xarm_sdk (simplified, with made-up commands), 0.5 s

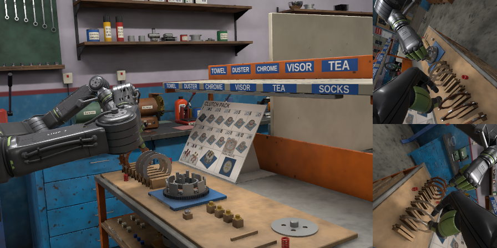R 549 86 160, 50 -2 -87, -1 100 -3, 3, tips 15 33 125, 16 60 125, 7 43 74, -10 40 66, -22 39 60. L 561 252 174, 38 0 -93, 1 100 1, 2, tips 16 -35 124, 16 -59 126, 7 -43 74, -10 -40 66, -22 -40 59. Base. Camera 70 -1104 398, 48 87 -14, 87 -49 -5
right.set_servo_cartesian([549.0, 85.8, 159.6, -178.3, 30.0, -178.6])
right.set_gripper_position(30)
right.move_thumb(15.0, 33.5, 124.6)
right.move_index(16.0, 60.5, 125.4)
right.move_middle(6.6, 43.2, 74.1)
right.move_ring(-9.8, 40.3, 66.1)
right.move_little(-21.5, 38.8, 59.7)
left.set_servo_cartesian([560.7, 252.3, 174.2, 179.4, 22.2, 179.0])
left.set_gripper_position(13)
left.move_thumb(15.5, -34.6, 124.3)
left.move_index(16.1, -59.2, 125.7)
left.move_middle(6.6, -43.1, 73.7)
left.move_ring(-10.0, -40.0, 65.9)
left.move_little(-21.5, -39.6, 59.3)
base.move(0.0, 0.0, 0.0)

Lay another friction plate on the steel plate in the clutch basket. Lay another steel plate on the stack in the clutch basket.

right.set_servo_cartesian([563.8, 88.3, 137.9, -179.8, 29.9, -179.7])
right.move_thumb(15.2, 33.4, 124.6)
right.move_index(16.0, 60.7, 125.4)
right.move_middle(6.5, 43.2, 73.5)
right.move_little(-21.2, 38.8, 59.1)
left.set_servo_cartesian([571.5, 255.3, 152.0, 180.1, 21.8, 180.3])
left.move_thumb(15.6, -34.3, 124.3)
left.move_index(16.0, -59.1, 125.7)
left.move_middle(6.6, -43.3, 73.3)
left.move_ring(-10.0, -40.3, 65.5)
left.move_little(-20.9, -39.7, 58.7)
